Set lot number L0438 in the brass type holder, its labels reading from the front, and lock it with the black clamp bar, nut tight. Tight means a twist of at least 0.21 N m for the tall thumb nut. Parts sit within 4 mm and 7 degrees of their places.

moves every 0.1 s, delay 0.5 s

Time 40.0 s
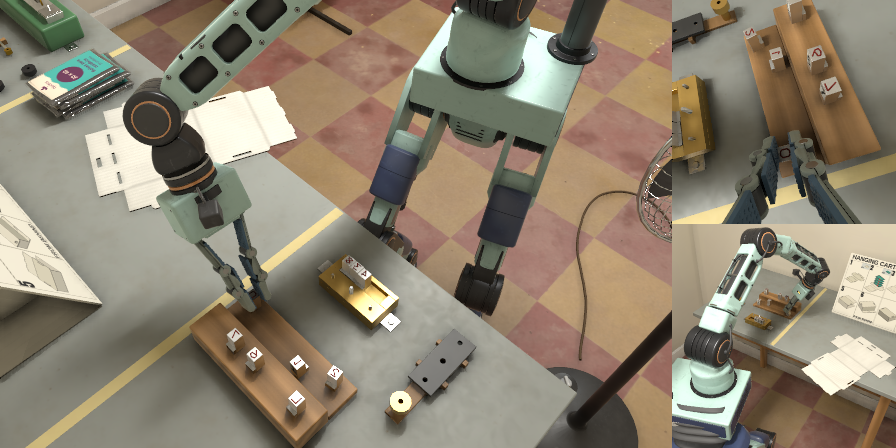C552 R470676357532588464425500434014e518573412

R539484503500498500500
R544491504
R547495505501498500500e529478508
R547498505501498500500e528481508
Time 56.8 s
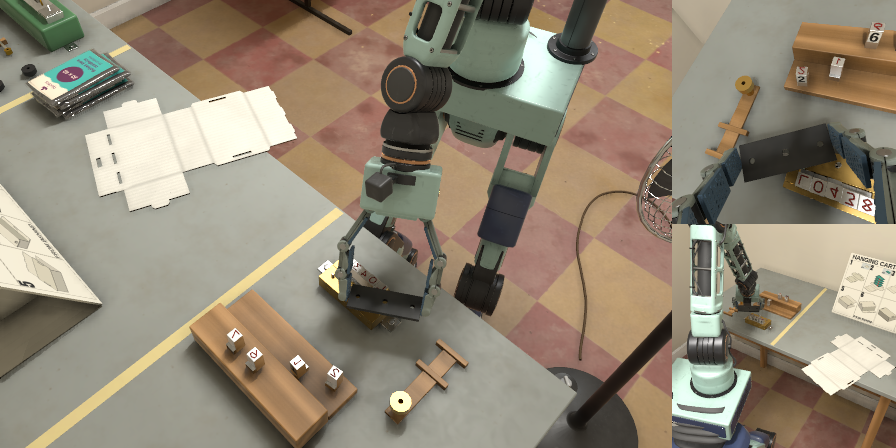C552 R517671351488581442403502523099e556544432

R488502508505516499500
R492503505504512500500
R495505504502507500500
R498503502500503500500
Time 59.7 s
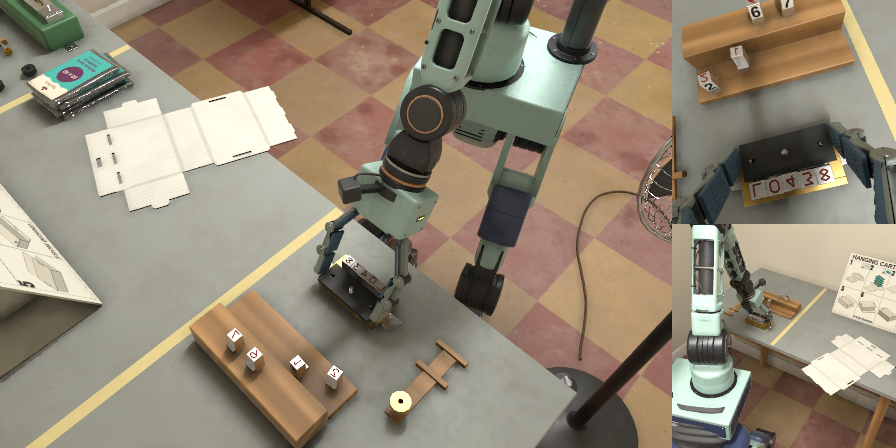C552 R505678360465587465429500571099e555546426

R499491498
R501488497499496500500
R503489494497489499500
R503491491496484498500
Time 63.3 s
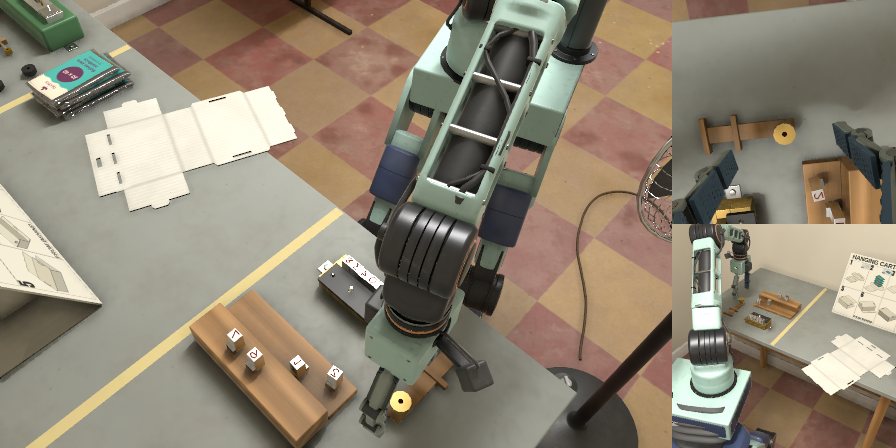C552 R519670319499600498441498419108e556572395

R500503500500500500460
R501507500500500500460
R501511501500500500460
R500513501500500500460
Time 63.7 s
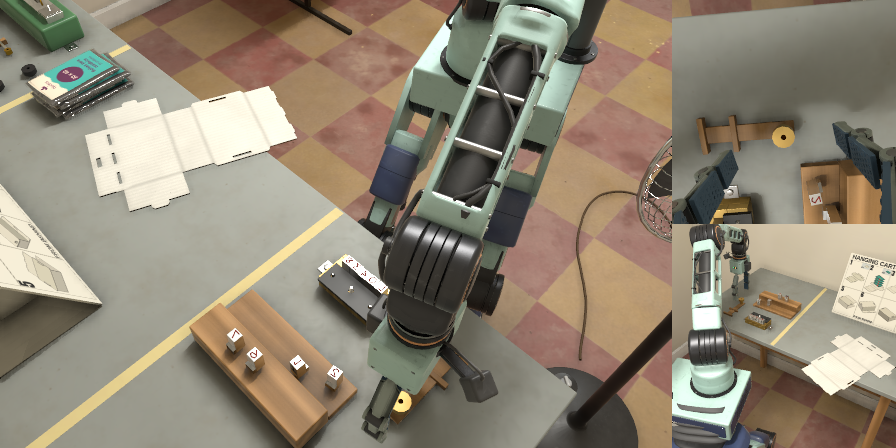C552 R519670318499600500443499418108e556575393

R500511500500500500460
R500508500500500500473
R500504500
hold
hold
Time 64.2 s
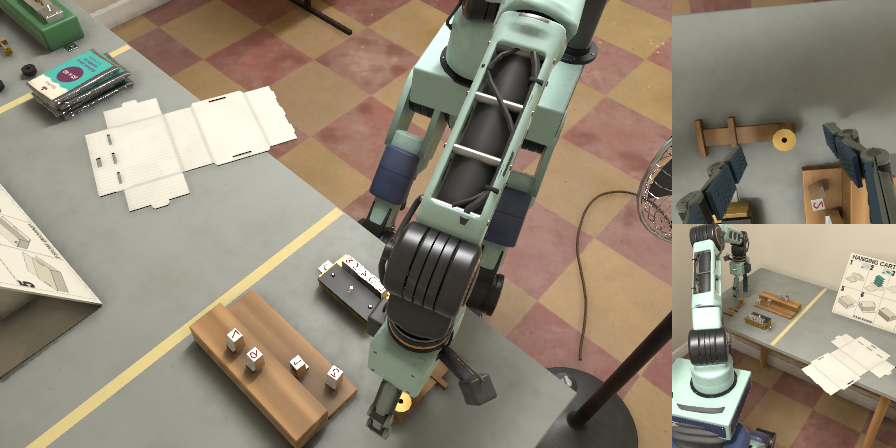C552 R519673318499600500443499418090e556575392

hold
R500500500500500500460
R500500500500500500460
R500500500500500500464
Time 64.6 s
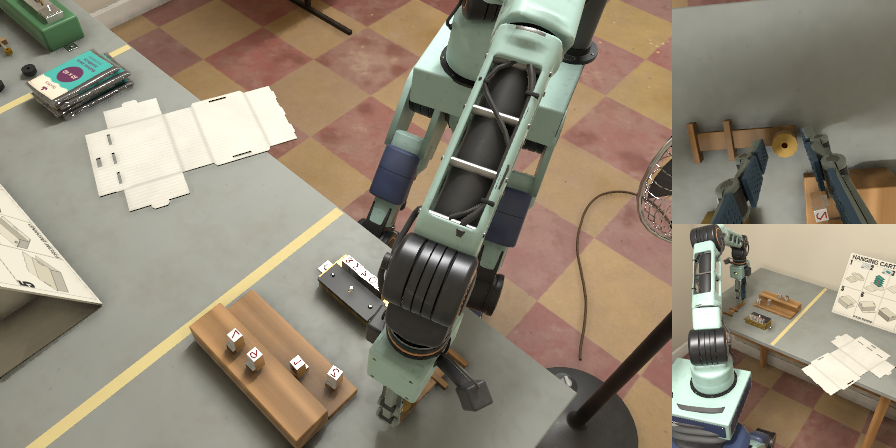C552 R519677318499600500443499418042e556577391

hold
hold
hold
R500496500
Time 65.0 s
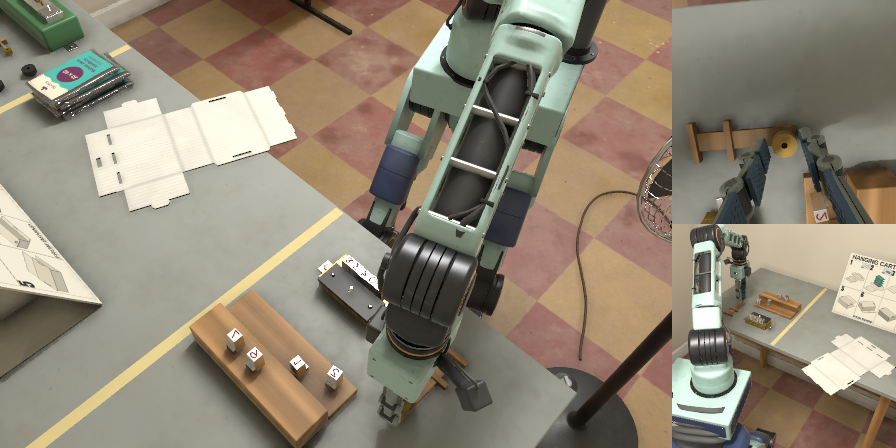C552 R519677318499600500443499418031e556577391

R500490500
R497482507
R493476519
R488476533
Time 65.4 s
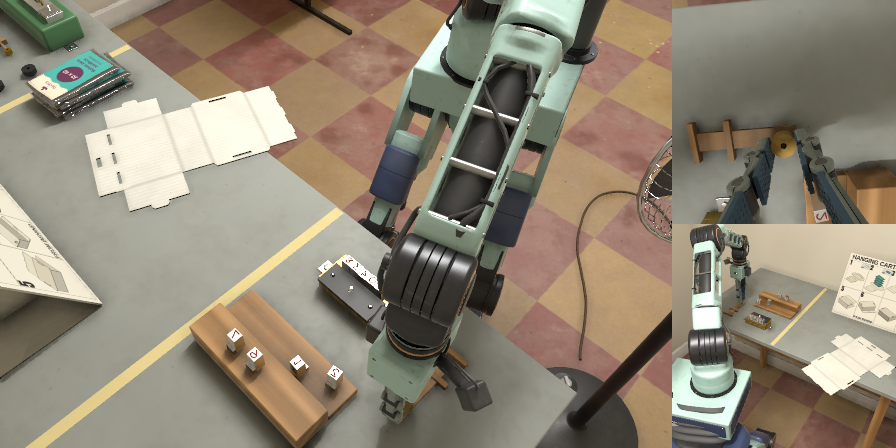C552 R519677318499600500443499418026e556577391

R484483544
R482490549
R482494550
R482496548
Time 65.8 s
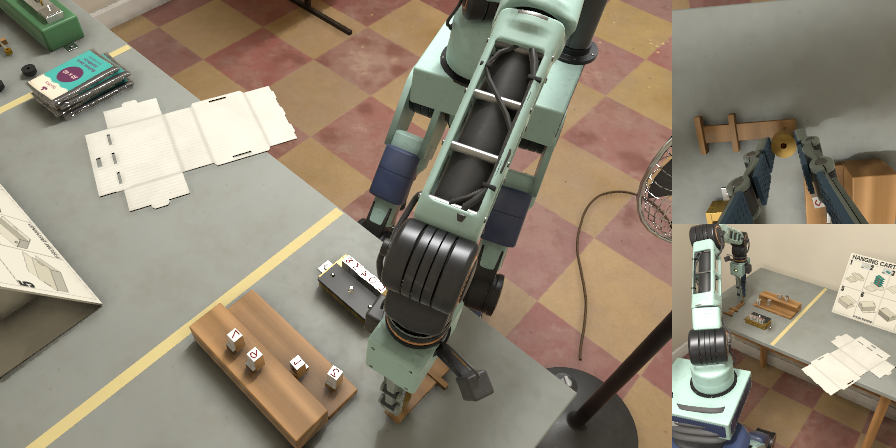C552 R518672321499600500443499418026e556574393

R483498545
R486501537
R491504524
R496505511
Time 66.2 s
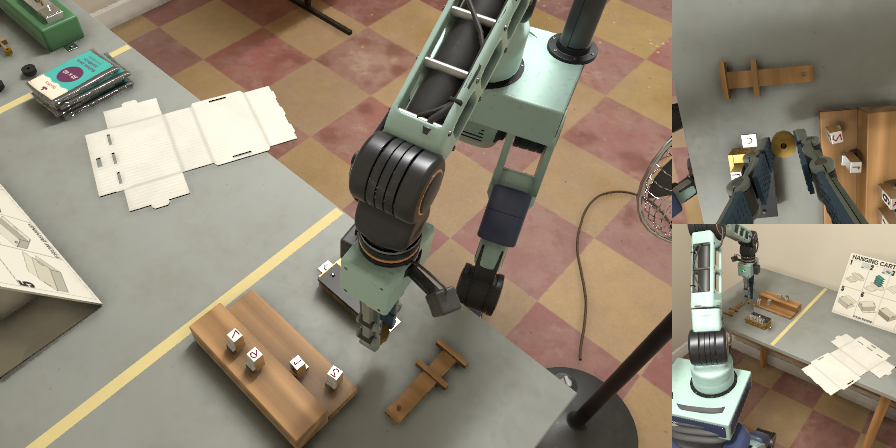C552 R512665340499600499443499418026e556561405

hold
hold
hold
R500501500
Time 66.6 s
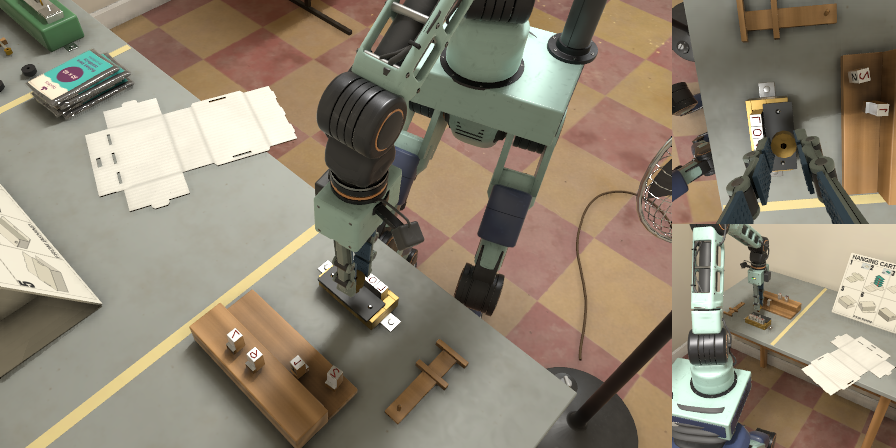C552 R505665359499600499443499418026e554552416

R500503500
R500505500
R500505500
R500505500
R500505500
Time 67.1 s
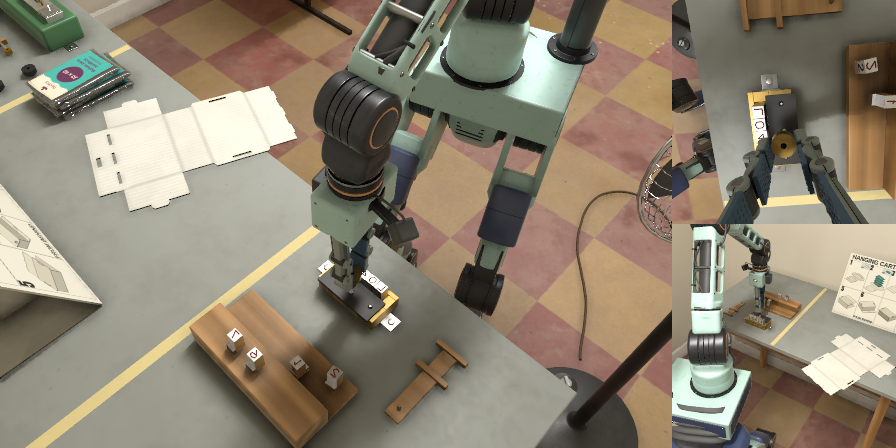C552 R505666360499600500443500418026e554552417

R500505500
R500504500
R500503500
hold
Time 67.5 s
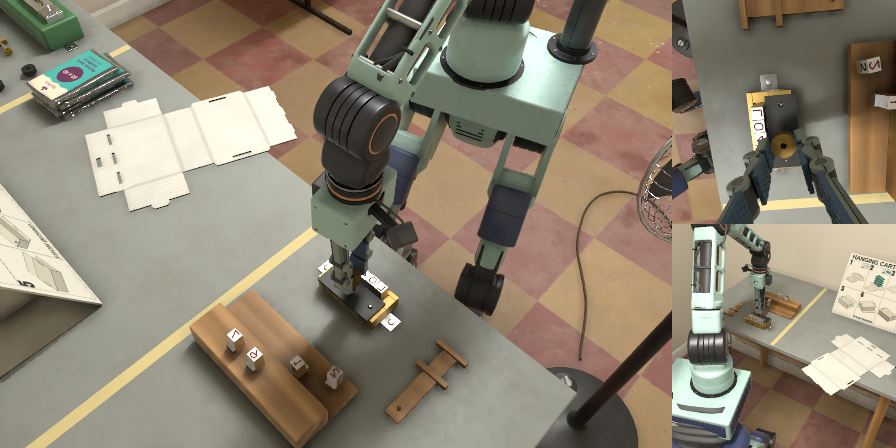C552 R505668360499600500443500418026e553553416

hold
R500501500500519500500
R500501500500538500500
R500501500500544500500
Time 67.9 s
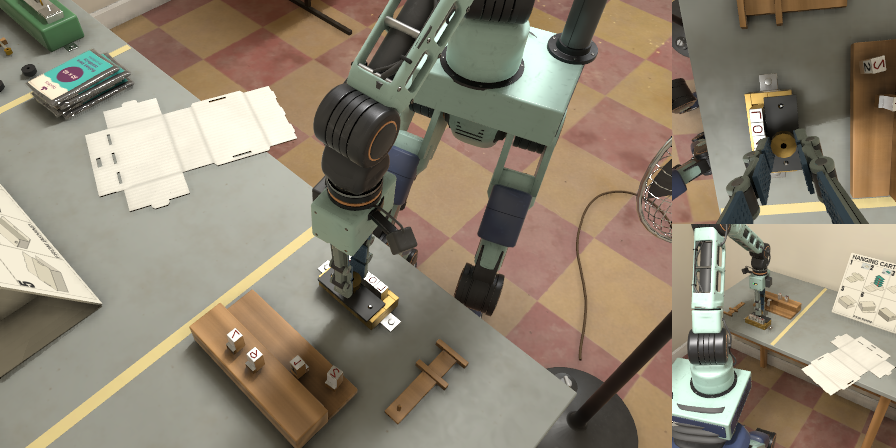C552 R505671360500600500443500418026e553553415

R500501500500544501500
R500501500500545501500
R499501500500545500500
R499501499500545500500
R499501499500541501500
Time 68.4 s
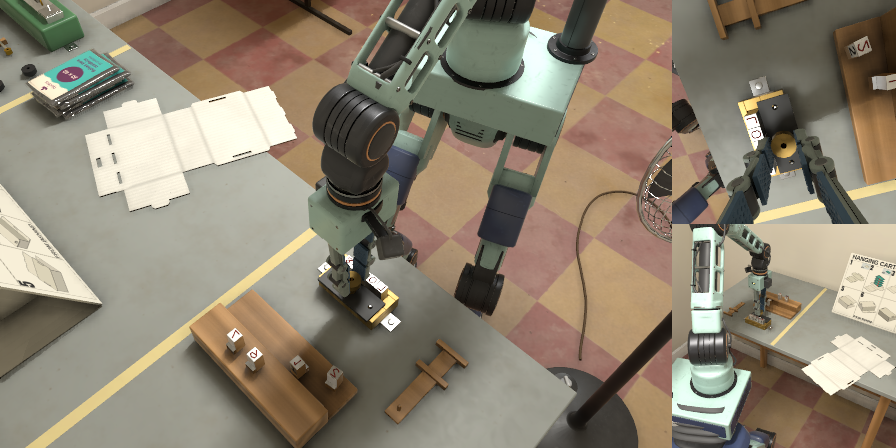C552 R505671360500600500422500437026e555554414

R499501499500525501500
hold
hold
R500500500500500500500
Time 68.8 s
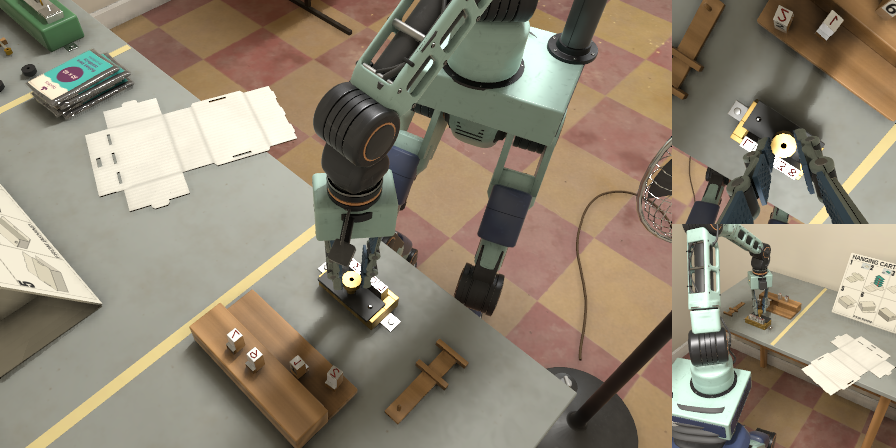C552 R505671360500600500400500501026e559555411

hold
hold
hold
R500500500500500500514
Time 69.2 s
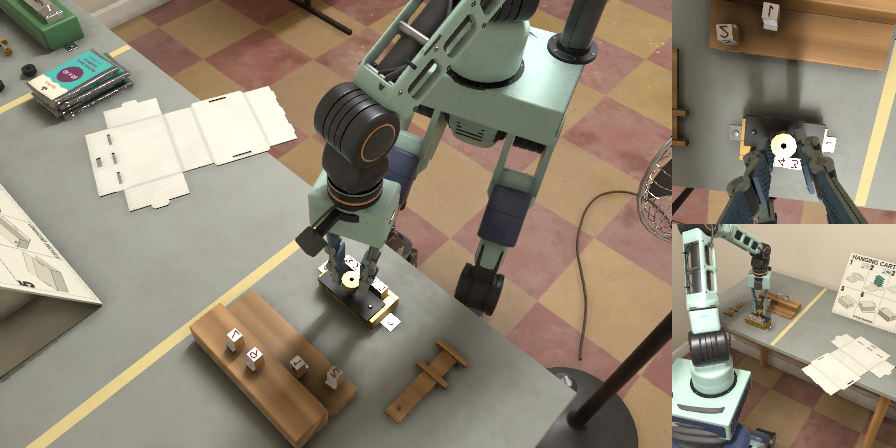C552 R505671360500600500408500539026e562557409

R500500500500500500508
hold
hold
R500500500500498500500
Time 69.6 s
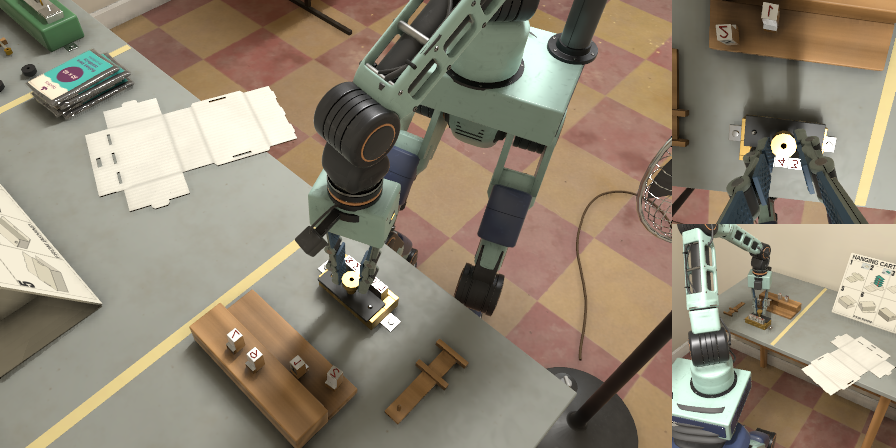C552 R505671360500600499408500539026e562557409

R499501499500482500500
R498501499500462500500
R499500500500452500500
R500500500500450500500
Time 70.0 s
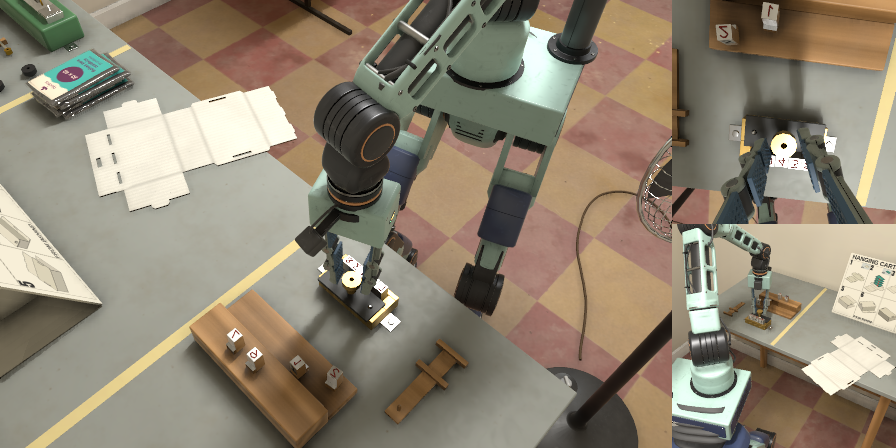C552 R505671360500600499408501540034e562557409

R500500500500449500500
R500500500500449500500
R500499500500449500500
R500500500500449500500
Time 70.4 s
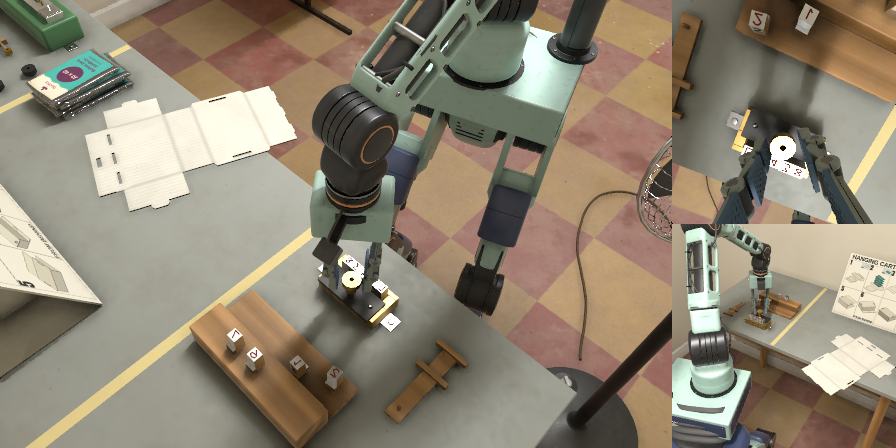C552 R505671360500600500400500502034e560556410

R500500500500449500500
R500500500500449499500
R500500500500449499500
R500500500500449500500
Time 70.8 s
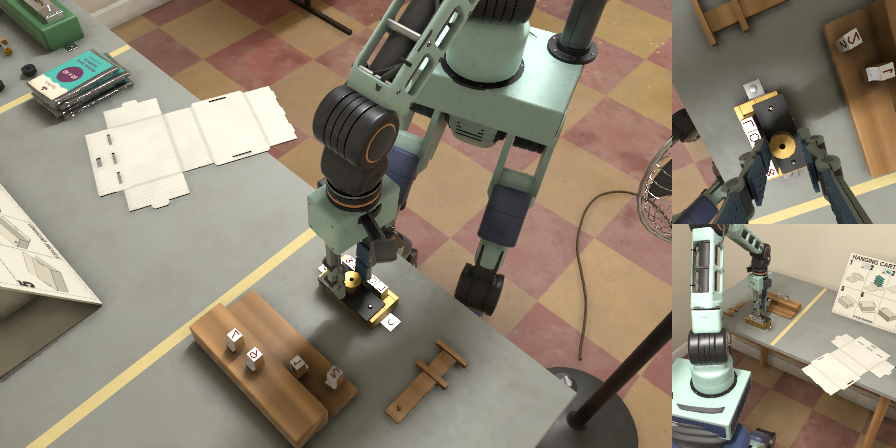C552 R505671360499600500428500430034e555554413

R501500500500449500500
R501500500500449500500
R500500500500450500500
R500500500500450500500
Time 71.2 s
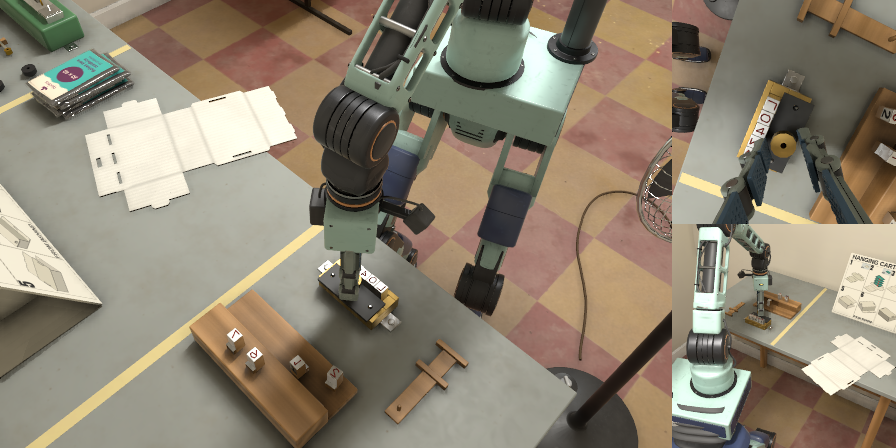C552 R505671360499600500499500400034e550553417

R499500500501449500500
R499500500501449500500
R500500500500448499500
R500500500500449499500
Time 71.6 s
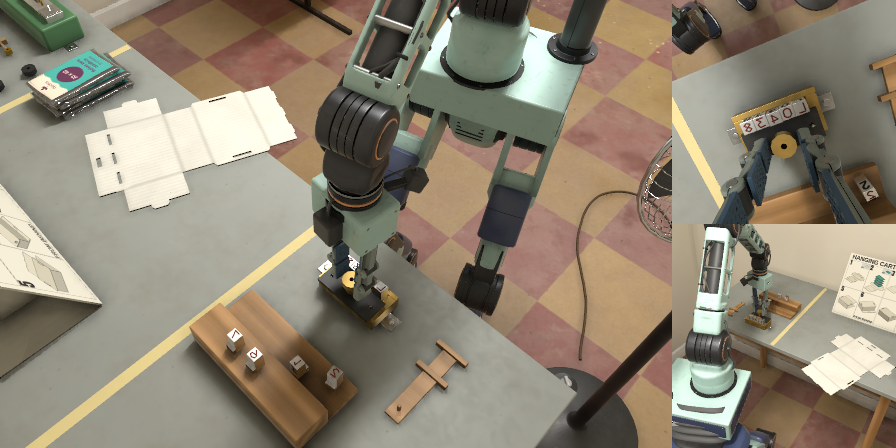C552 R505671360499600500570501428034e545552420

R500501500500450500500
R501501500500450500500
R501500501500449500500
R500500500500449500500
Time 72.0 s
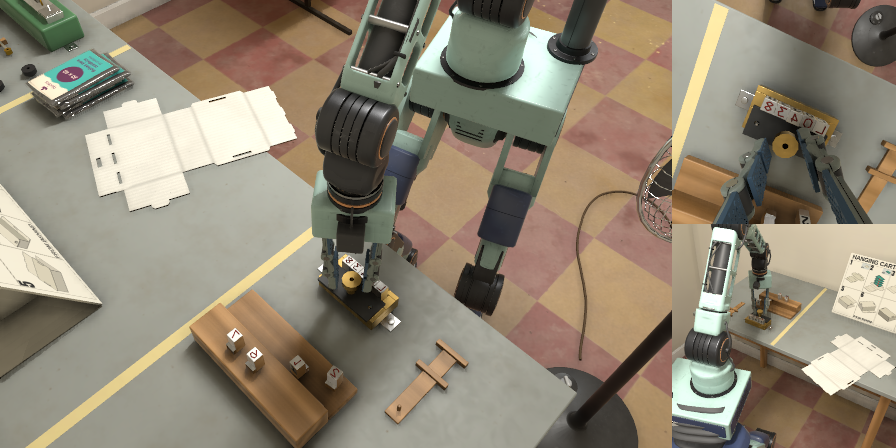C552 R505671360498600501600502499034e540552422

R500500500500449500500
R499500500500449500500
R500500500500450500500
R500500500500450500500
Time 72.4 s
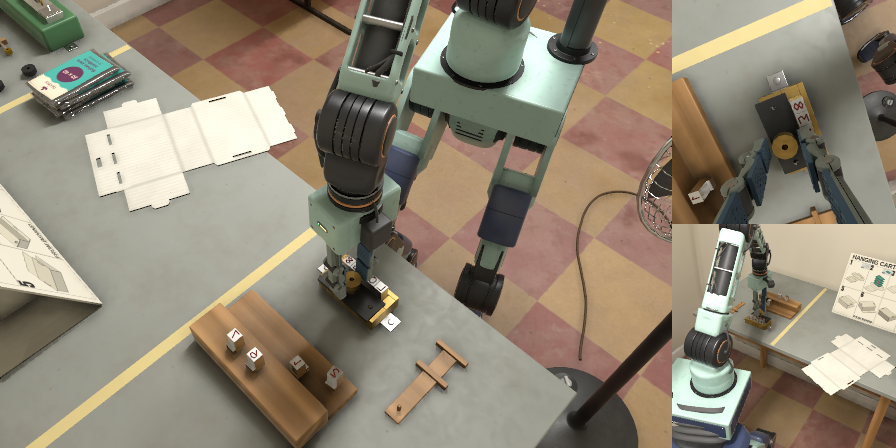C552 R505671360498600500572501570034e535553425

R500500500500466500500
R500500500500487499500
hold
R500500500500500500500
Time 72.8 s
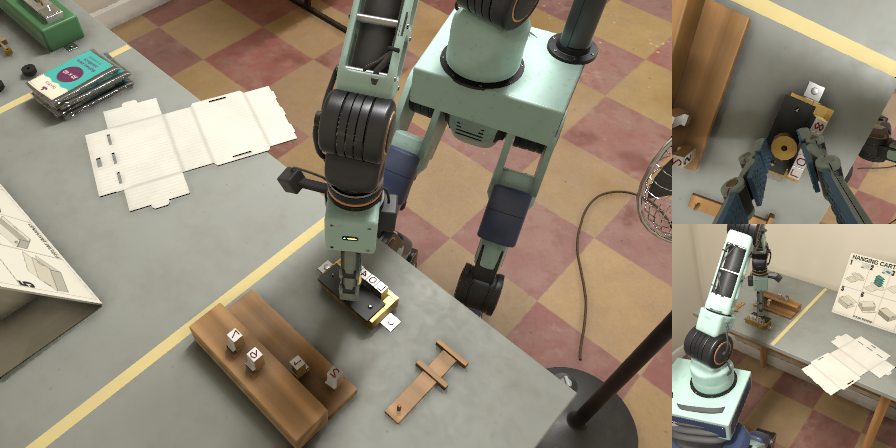C552 R504671360498600500502500600034e530553428

R500500500500500500466
hold
hold
hold
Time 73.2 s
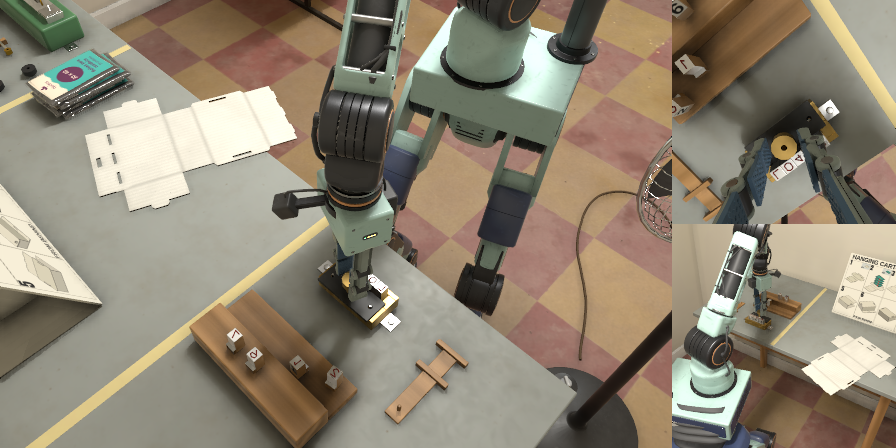C552 R505671360499600500462499593034e526554430

hold
hold
R500500500500502500500
R500500500500518500500
R500500500500538500500
